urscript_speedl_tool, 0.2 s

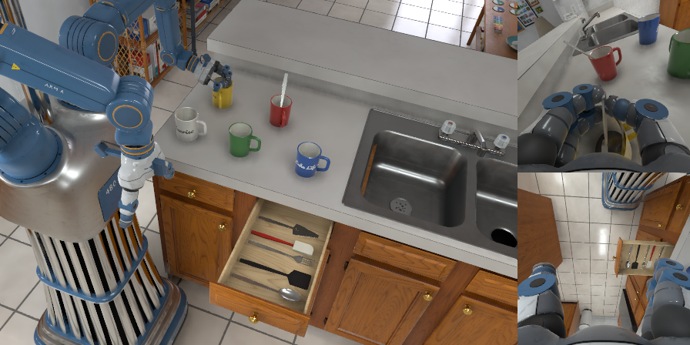R -177 689 609, 0 100 0, 34 0 94, 115, tips 0 -72 116, 15 70 117, -15 70 117. L -51 970 1416, 91 31 -27, -36 26 -90, 0, tips 0 12 107, 15 -9 111, -15 -9 111. Camera 1975, 5 71 70, 100 -7 0

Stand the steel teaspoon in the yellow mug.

speedl(in_tool([0.000, 0.000, 0.000, 0.00, 0.00, 0.00]), a=5) # right
rq_move(0) # right
set_thumb([0.000, 0.000, 0.000]) # right
set_index([0.000, 0.000, 0.000]) # right
set_middle([0.000, 0.000, 0.000]) # right
speedl(in_tool([-0.018, 0.004, 0.006, 0.00, 0.00, 0.00]), a=5) # left
rq_move(255) # left
set_thumb([0.000, 0.000, 0.000]) # left
set_index([0.000, 0.000, 0.000]) # left
set_middle([0.000, 0.000, 0.000]) # left
